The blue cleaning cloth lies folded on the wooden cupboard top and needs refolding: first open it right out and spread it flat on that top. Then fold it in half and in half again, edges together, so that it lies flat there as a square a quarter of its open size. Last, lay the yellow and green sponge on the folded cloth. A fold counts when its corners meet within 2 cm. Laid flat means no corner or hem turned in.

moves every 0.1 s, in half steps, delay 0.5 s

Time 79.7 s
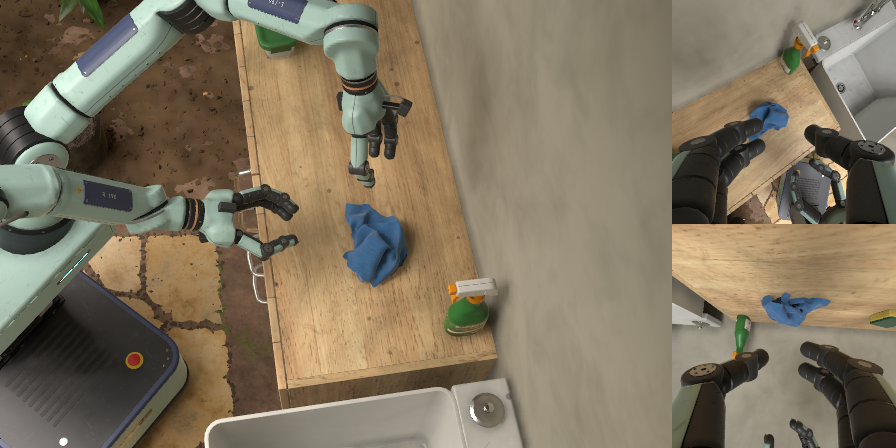C564 R482878435589544511487502599039t500469677i515530678m485530678e370780398 L523836446516595473462480410052t500538676i515464678m485464678e439798507

R498508485500498506500 L499554491511534499500
R497508484500500508500 L496552492511534499500
R498508485500500508500 L497552491511536499500
R500510485498498506500 L499554491510536501500
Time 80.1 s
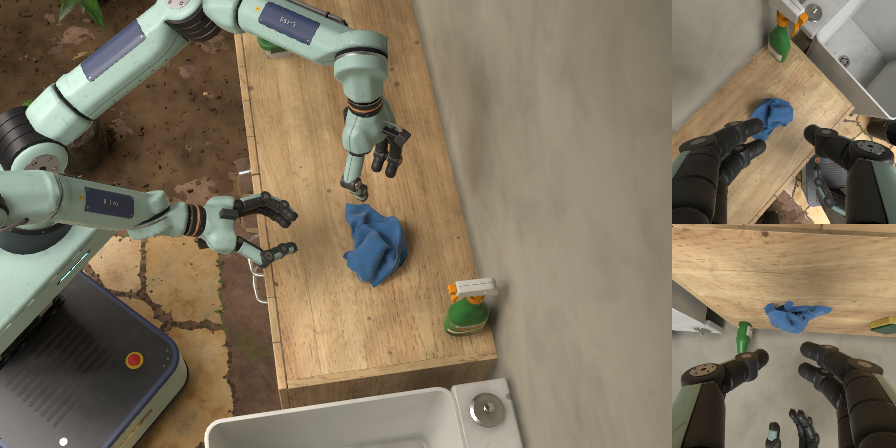C564 R482881432587549512486501599039t500469677i515530678m485530678e371779395 L523847444510597477440487421050t500538676i515464678m485465678e442802505

R498512485500498506500 L499554491510534501500e517524486
R498510485500500506500 L497552491509534499500
R498508487500500506500 L497552491509534499500
R498510487500498508500 L499552491511534499500
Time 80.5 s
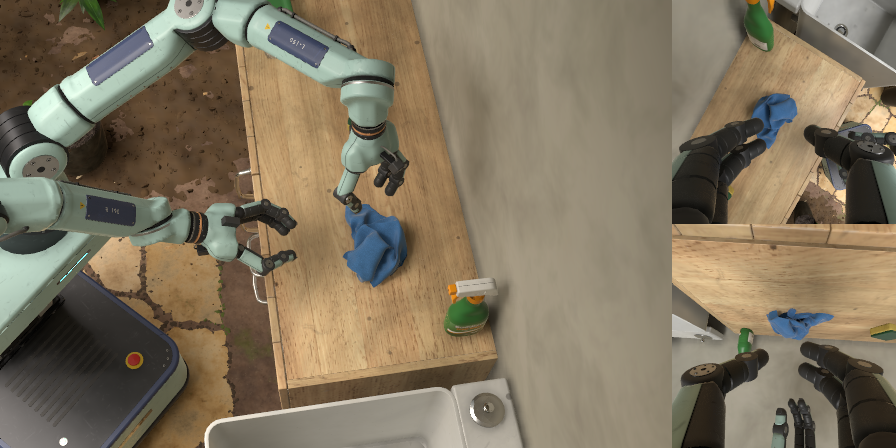C564 R481883429584553512485501599039t500469677i515530678m485530678e372779392 L522859443505598483422493438050t500537676i515464678m485465678e445805503

R498512485500498508500 L499554491511534499500
R499510483498500506500 L497554491511534499500
R496508486498500506500 L496552492511534499500e515522486
R497510489500498506500 L497548491511532499500e515524486
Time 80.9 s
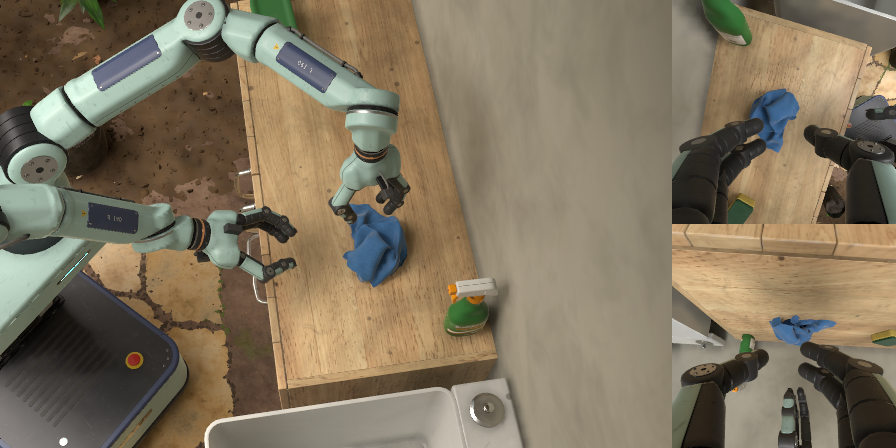C564 R481885426581557513485500599039t500469677i515530678m485530678e373779390 L522870441501599489409497460050t500537676i515464678m485465678e449810500

R500508487500498506500 L498538493506524500500e509516490
L499518496502512501500
hold
hold
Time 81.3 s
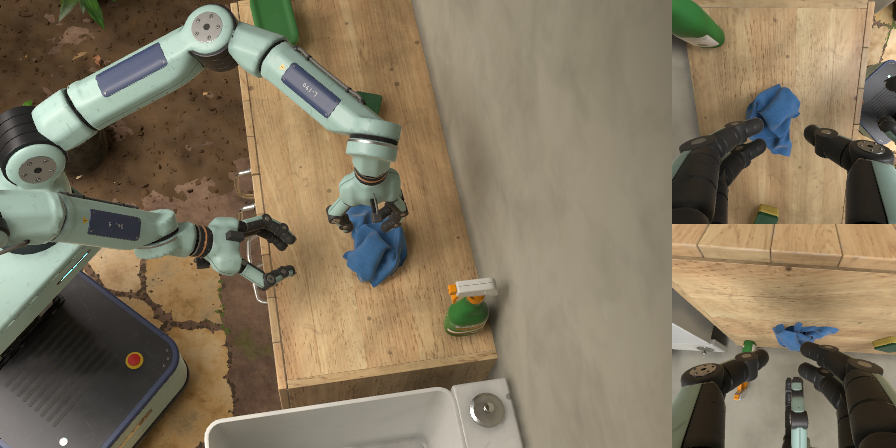C564 R481887423578561513484500599039t500469677i515530678m485530678e373779388 L521882439500600496401499484050t500537676i515464678m485465678e452813497

hold
L499508496503484499500t500502500i500498500m500497500
L497516491503470497500i500497500
L496520486501464496500t500502500m500497500
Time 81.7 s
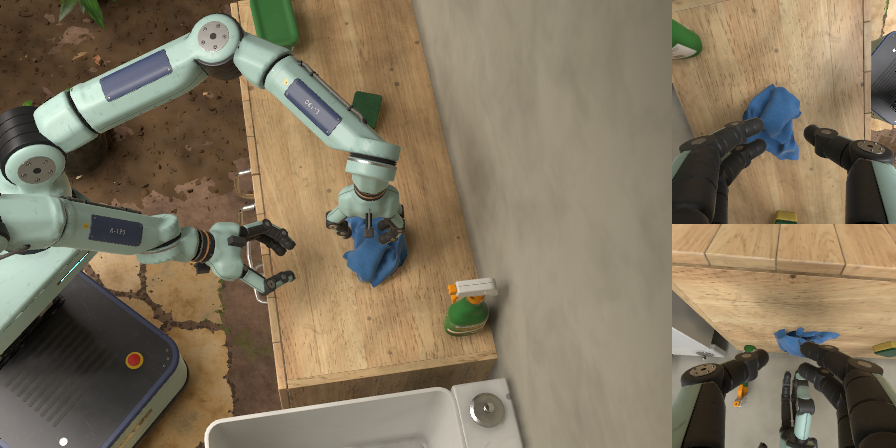C564 R481888422577563514483500599039t500469677i515530678m485530678e373779386 L521887439499600499400499495050t500537676i515464678m485465678e453815495

L497520489501464498500e504516501
L497520489501464498500e506520500
L496520486501464498500e507520498
L495520488501464496500e504516499
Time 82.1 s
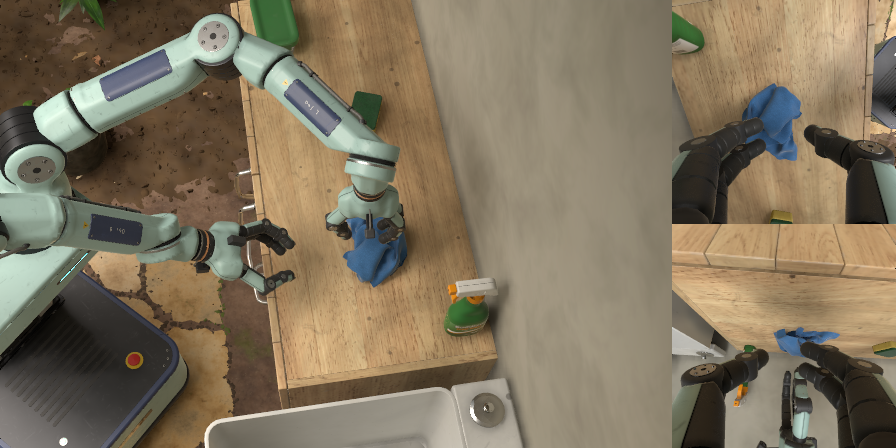C564 R481888422577563513483500599039t500469677i515530678m485530678e373779387 L521888438500600501401500484053t500539676i515463678m485463678e453816495

L497518489503464497500e506516494
L497518489503464499500
L498520487501464498500
L495520488501462496500
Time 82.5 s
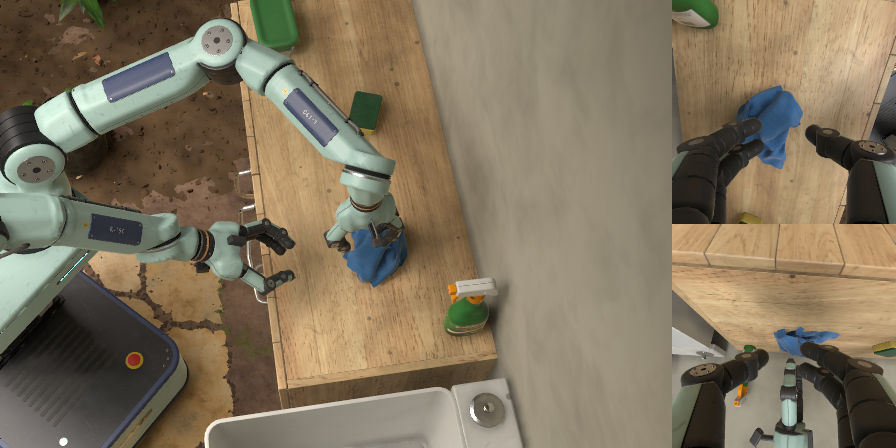C564 R481888422577563513483500599039t500469677i515530678m485530678e374779387 L520893435502600501409502459055t500540676i515462678m485462678e454819495

L495520490501464496500
L497522491501464498500
L499528491501468498500
L500548494501480498500e507536498
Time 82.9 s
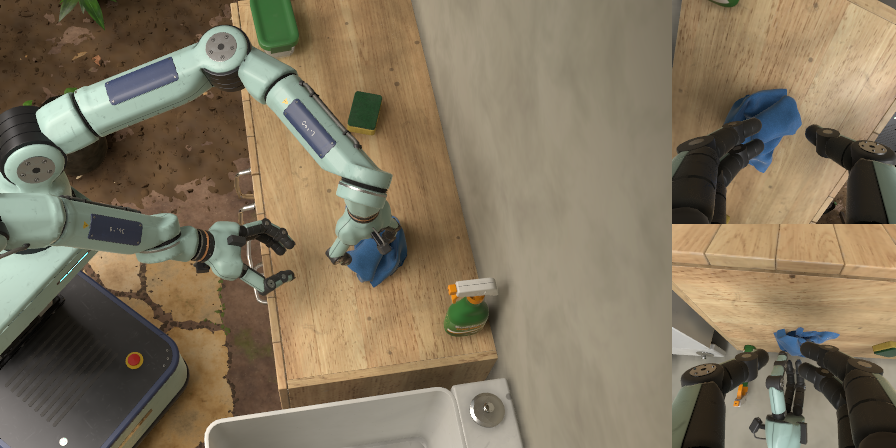C564 R481888422577563513483500599039t500469677i515530678m485530678e373779387 L520897433503600503423504436055t500540676i515462678m485462678e456823493

L499568496e509552499
L499564497
L500546500
L500522500
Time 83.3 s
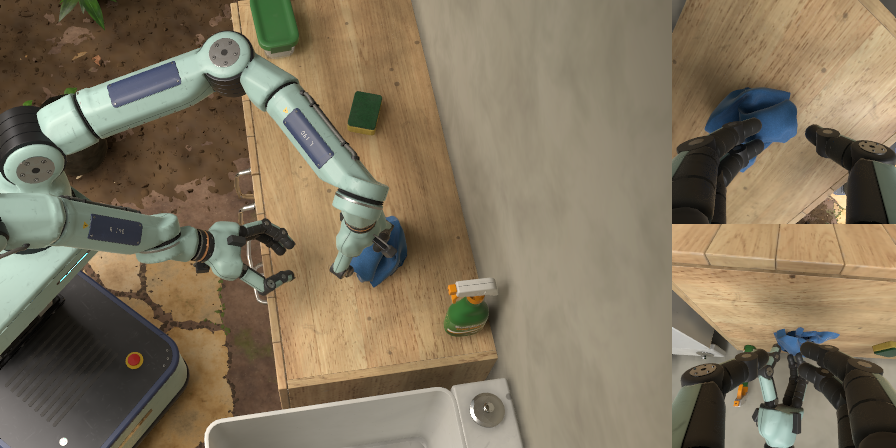C564 R481888422577563513483500599039t500469677i515530678m485530678e373779387 L519902431503600505442506418055t500540676i515462678m485462678e457826492

L500508500
L498504499500500500500
hold
hold
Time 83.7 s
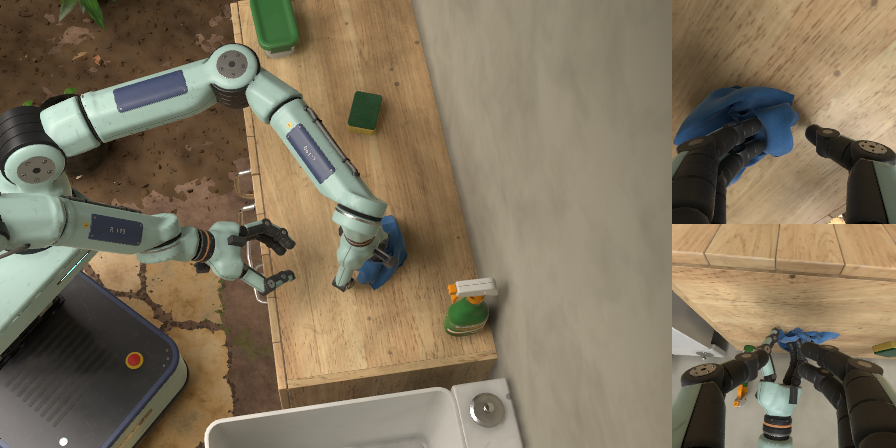C564 R481888422577563513483500599039t500469677i515530678m485530678e373779387 L519914430504600505445506417055t500540676i515462678m485462678e458834492

Lt500499500i500501500m500501500
Lt500498500i500502500
Lt500492499i500507499m500506499
Lt500499500i500502500m500502500
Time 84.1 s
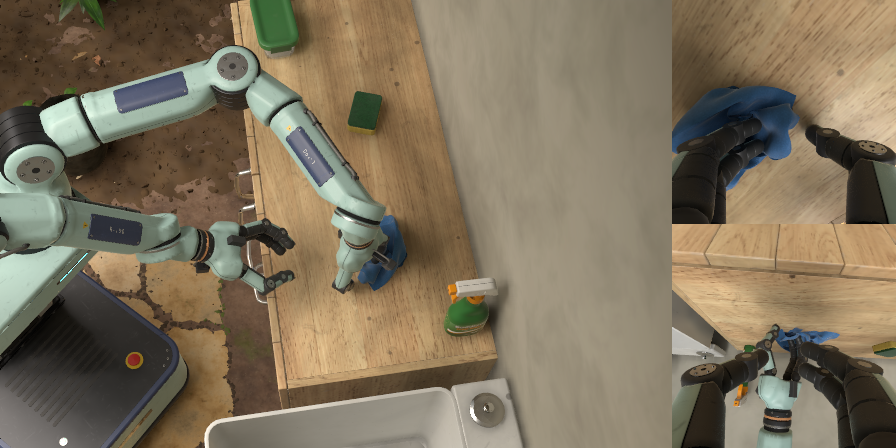C564 R481888422577563513483500599039t500469677i515530678m485530678e373779387 L519915430504600506445507417055t500540676i515462678m485461678e458834492

Lt500495500i500504500m500505500
Lt500500501i500500501m500500501
Li500502501m500503501
Lt500494499i500506499m500505500
Lt500499500i500502500m500501500
L500504500t500499500i500503500m500503500
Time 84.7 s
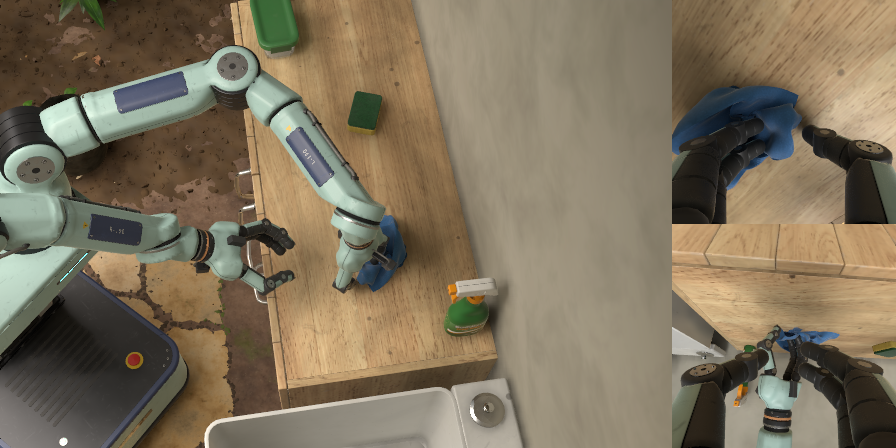C564 R481888422577563513483500599039t500469677i515530678m485530678e373779387 L519915430504600506445507417047t500534676i515465678m485464678e458834492

Lt500498500i500502500m500502500
L498504499t500488497i500509498m500509499
Lt500498500i500503500m500502500
Lt500498501i500504501m500504501
Lt500500502i500503501m500503501
Lt500497501i500504500
Lt500496500i500505500m500505500
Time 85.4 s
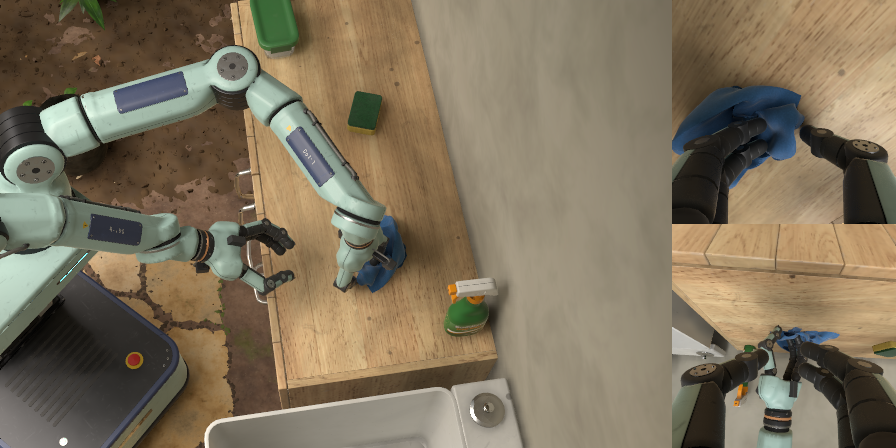C564 R480888422577563513483500599039t500469677i515530678m485530678e373779387 L519915430504600506445507417040t500530676i515469678m485467677e458834492

L498506499497500503500t500496500i500505500m500508500
Lt500495500i500505500m500505500
Lt500495500i500505500m500507501
Lt500495500i500505500
R500500500 Lt500496500i500505500m500508500
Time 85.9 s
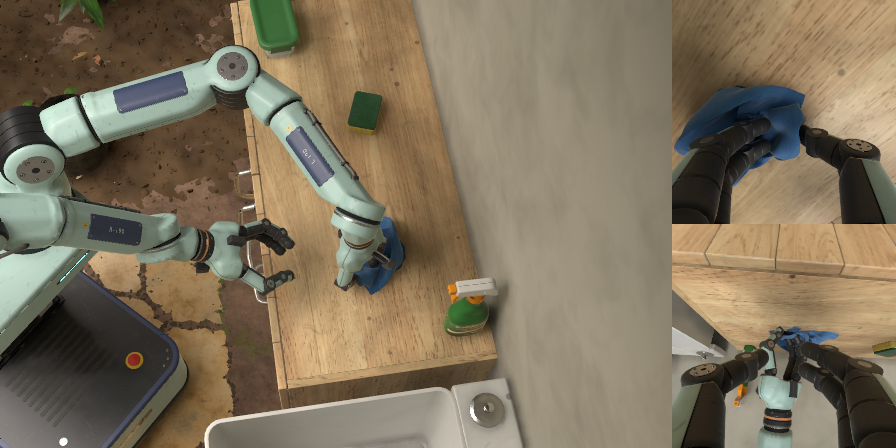C564 R481888422577563513483500599039t500469677i515530678m485530678e373779387 L519915430504600506445507417029t500525677i515474678m485472678e458834492

Lt500496500i500505500m500505500
L498508499497500503500t500495500i500505500m500505500
Lt500495500i500505500m500499500
Lt500495500i500505500
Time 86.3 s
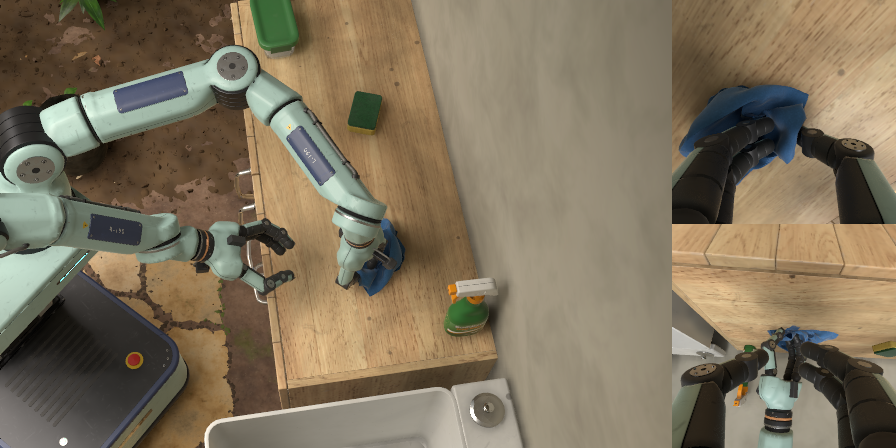C564 R480888422577563513483500599039t500469677i515530678m485530678e373779387 L519915430504600505445507417017t500519677i515480678m485478678e458834492

L499508497497500501500t500495500i500506500
Lt500494500i500506500
L498508499t500494500i500502500m500498501
Lt500491496i500508497m500505499
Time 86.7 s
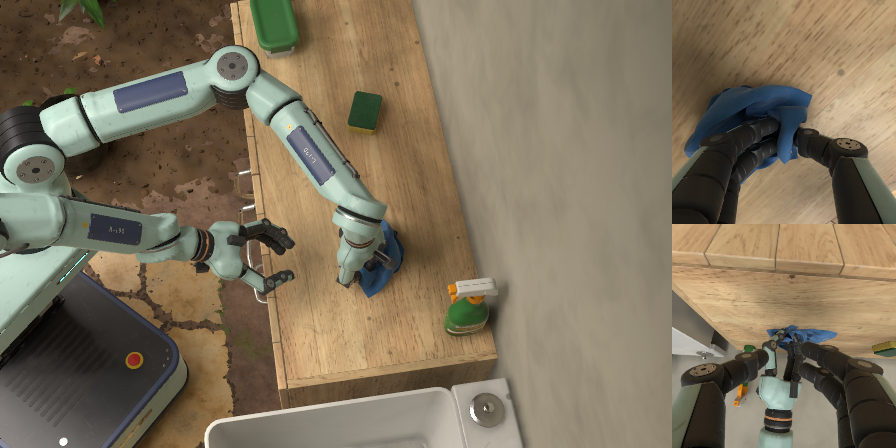C564 R480888422577563513483500599039t500469677i515530678m485530678e373779387 L519914431503600505445506417007t500514677i515485678m485483678e458835492

Lt500480489i500518492m500515495
Lt500471482i500526487m500522491
Li500526488m500520492
L499504502
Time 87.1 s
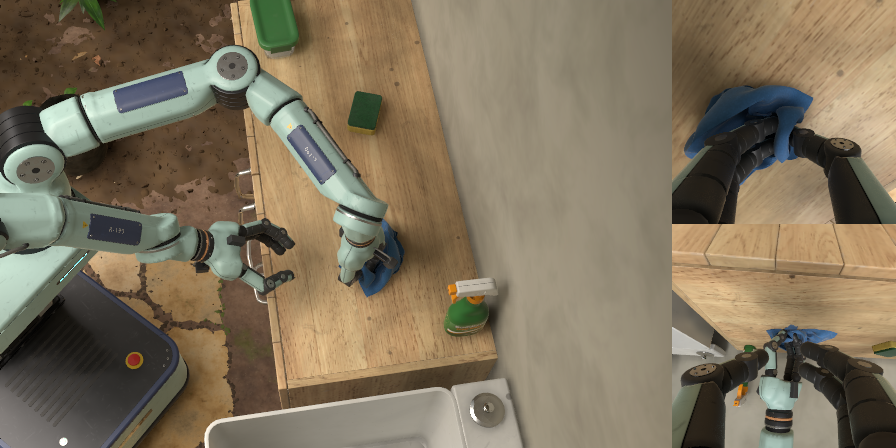C564 R480888422577563513483500599039t500469677i515530678m485530678e373779387 L519914430503600504445505416002t500509678i515487679m485481677e458835492

L499488502
L500470500
L500450500
L500440500e496466499
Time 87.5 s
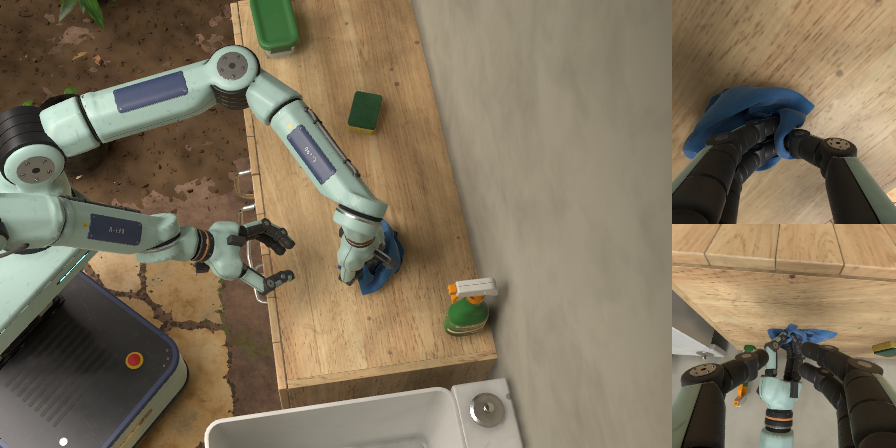C564 R480888422577563513483500599039t500469677i515530678m485530678e373779387 L519915430503600504445505417000t500503675i515488678m485488675e458835492

L500438500502502501500e497468495
L500440500
L501442498
L498452499
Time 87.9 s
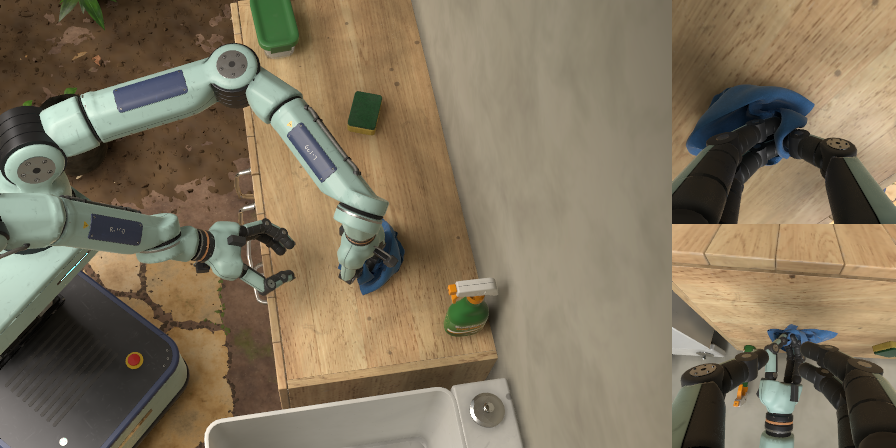C564 R481888422577563513483500599039t500469677i515530678m485530678e373779387 L519911430502600504445504417000t500503675i515489678m485489675e457831492

L500474500
hold
hold
hold
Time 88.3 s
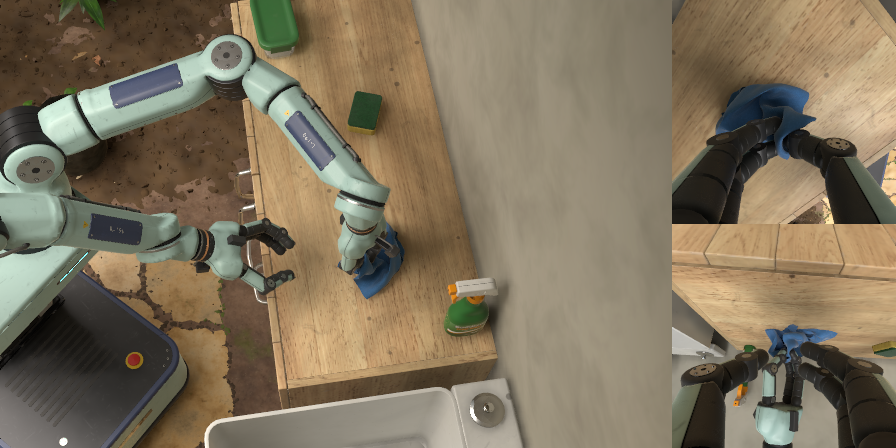C564 R481888422577563513483500599039t500469677i515530678m485530678e373779387 L519898430503600504444505417000t500503675i515489678m485490675e456823492

hold
hold
hold
R498498508501502496500 L501476504497496497500
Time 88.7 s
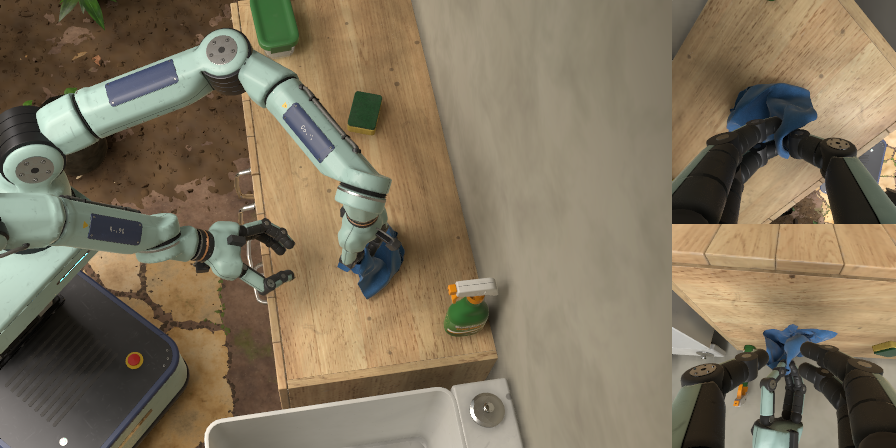C564 R481888422577563513483500599039t500469677i515530678m485530678e373779387 L520893430502600504444505417000t500503675i515489678m485490675e456821491

R495494515500502494500 L503450509494490494500
R494492525500502492500 L505426516492486493500e481470526
R495490530501500490500 L505416516489484494500e480468525
R495492528501502490500 L507412517487484494500e480466523
R493490527501502490500 L505412516488484492500e478464522
R493488529499502489500 L505410518488484492500e476464522
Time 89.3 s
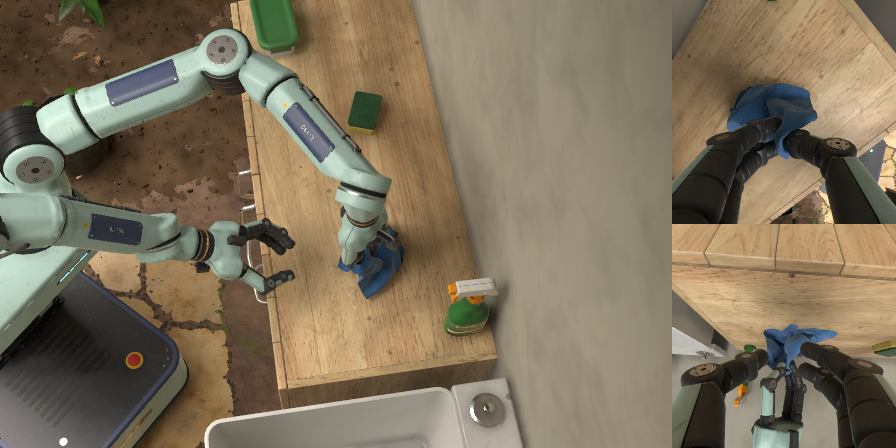C564 R480888423578562513484499599039t500469677i515530678m485530678e373779388 L520890431504600503446505416000t500503675i515489678m485490675e455819493

R493488529499502489500 L505410516488484492500e478464518
R495490528501502490500 L507412517490484493500e479464512
R495490528502502488500 L505412516490482493500e477464512
R496488526502502488500 L505412518488484492500e477466514
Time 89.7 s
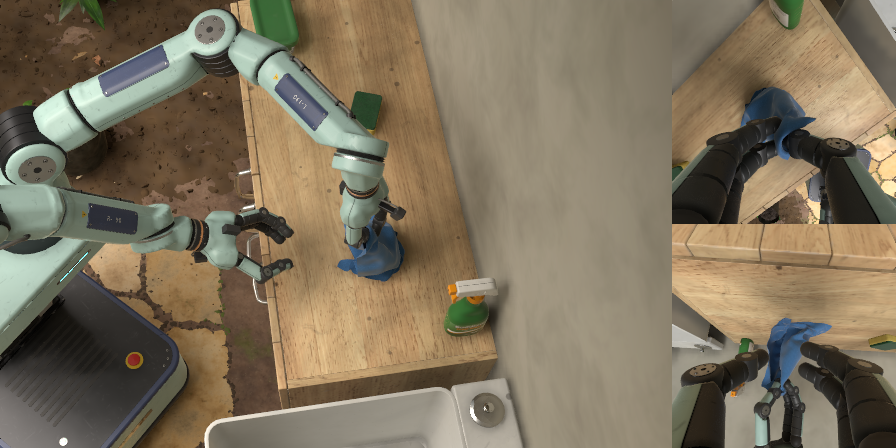C564 R479886429582556513485500599039t500469677i515530678m485530678e372779392 L521873434509600496456500410000t500503675i515489678m485490675e450811498

R497486524501502490500 L503410518488484492500e477468512
R502484520501502490500 L502410520488484492500e476464509
R505484518501500490500 L503412518490484493500e477466505
R506482514501500490500 L502412520490482493500e478468504
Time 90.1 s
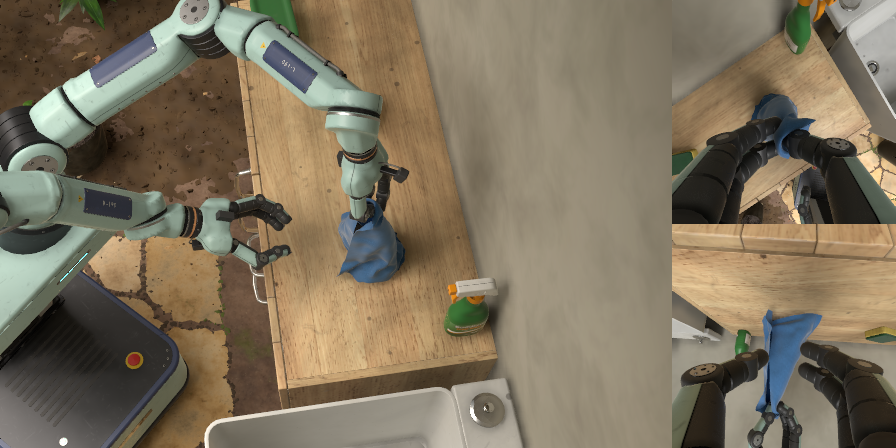C564 R479883435586550512486501599039t500469677i515530678m485530678e371780397 L523854438515598489467495406000t500503675i515489678m485490675e445804502

R508480513499502489500 L503414518488482492500e479468502
R510480509499502489500 L501416517488484492500e481470500
R510480507501502490500 L499418516490486493500
R512482502502502492500 L500436513491488495500
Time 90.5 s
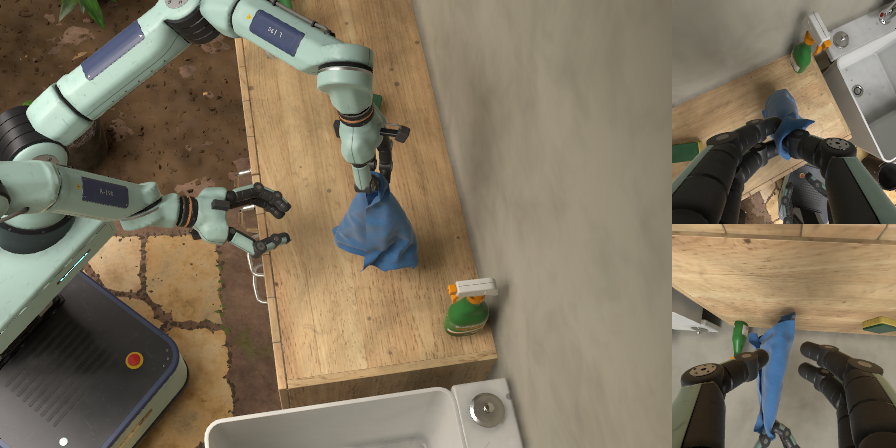C564 R478880440590543511487501599039t500469677i515530678m485530678e370781402 L524835442523596483478488403000t500503675i515489678m485490675e440797504

R508486502500500494500e496504511 L501454509495492496500
R504492501499500496500 L502476507
L499490502498498499500
hold
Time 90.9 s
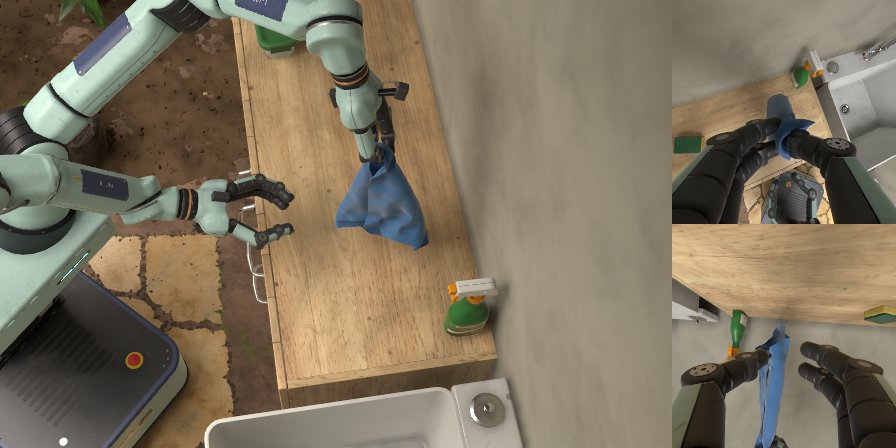C564 R480876442593536510488502599039t500469677i515530678m485530678e369782405 L524816445530593478489480403000t500503675i515489678m485490675e436790504

hold
hold
R500500500
hold
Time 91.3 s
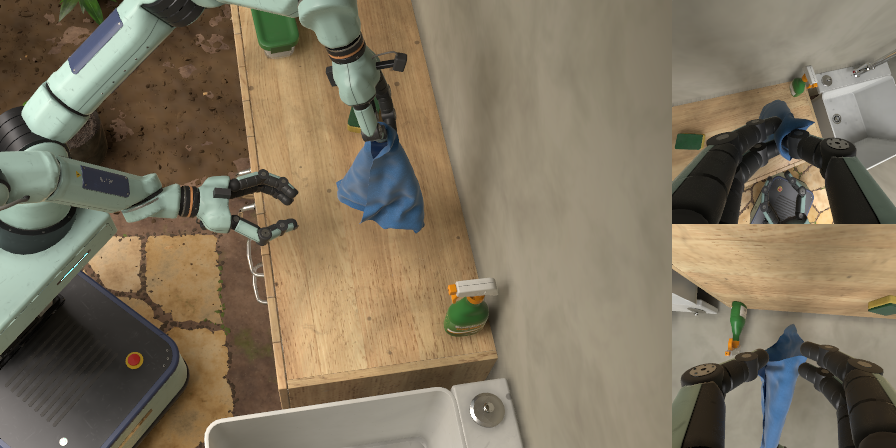C564 R482874443594533510489502599039t500469677i515530678m485530678e368782406 L524808447533591476494477403000t500502674i515489678m485490675e434787503

hold
hold
hold
hold
